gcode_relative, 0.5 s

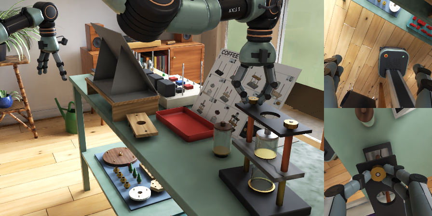R 467 -560 245, -1 -1 -100, 70 -72 0, 19, tips 0 -21 145, 12 18 147, -12 14 146. L 390 238 194, 0 0 -100, 0 -100 0, 126, tips 0 75 145, 12 -74 147, -12 -74 147. Base. Camera -307 -890 525, 72 59 -36, 63 -77 0

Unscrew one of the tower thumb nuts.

T1 G91 G1 X-0.4 Y-0.1 Z0.0 A0.2 B0.0 C58.3 S4.5
